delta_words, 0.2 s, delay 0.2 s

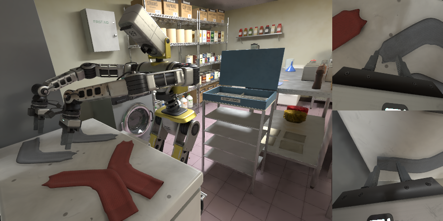R -698 349 783, -23 95 -20, 81 7 -58, 47. L -460 357 623, -26 92 -29, -74 0 68, 48. Base. Camera 1266, -2 34 94, 100 6 0

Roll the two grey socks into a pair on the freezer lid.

R left 27 down 24 near 16 tipnear 4 cw 15 tipright 1 close 1 L left 15 down 18 away 2 tipnear 1 tipleft 1 close 1 B500500500
